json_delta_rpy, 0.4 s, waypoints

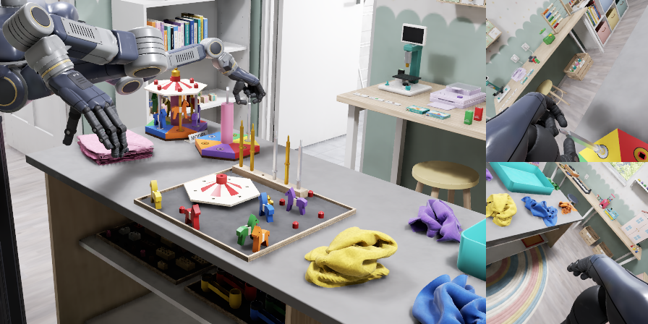R 296 -472 385, 1 0 -100, 94 -34 1, 96, tips 15 -12 123, 21 106 124, 4 106 125, -13 107 122, -28 104 102. L 562 616 155, 8 4 -100, -96 -28 -9, 9, tips 18 -30 106, 18 -64 108, 7 -43 72, -10 -40 63, -22 -39 57. Base. Camera 599 -1691 816, -2 94 -35, 100 3 2

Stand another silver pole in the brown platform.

{"right": {"position": {"x": -0.1, "y": 0.0, "z": 0.0}}, "left": {"position": {"x": 4.4, "y": -22.9, "z": 61.2}, "rotation": {"roll": 0.1, "pitch": 0.8, "yaw": 2.1}, "grip": 0.10, "thumb": {"thumb_x": 0.0, "thumb_y": 0.6, "thumb_z": 0.0}, "index": {"index_x": -0.3, "index_y": -0.7, "index_z": -0.2}, "middle": {"middle_x": 0.0, "middle_y": 0.0, "middle_z": 2.0}, "ring": {"ring_x": 0.0, "ring_y": 0.0, "ring_z": 2.9}, "little": {"little_x": 1.0, "little_y": 0.0, "little_z": 2.0}}}
